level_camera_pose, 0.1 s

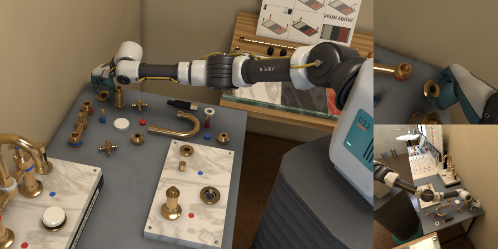R -220 917 1110, -2 100 1, -86 -2 51, 24, tips 15 19 124, 15 72 125, 6 44 66, -10 42 58, -22 41 53. Base. Camera 938, 6 69 73, 100 -8 0
R445729527498600501414498551024t500500500i500500500m500500500r500500500l500500500 B500500500

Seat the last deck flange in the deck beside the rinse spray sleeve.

R445730527499600501414498551040t500488500i500515500m500499507r500498507l501499504
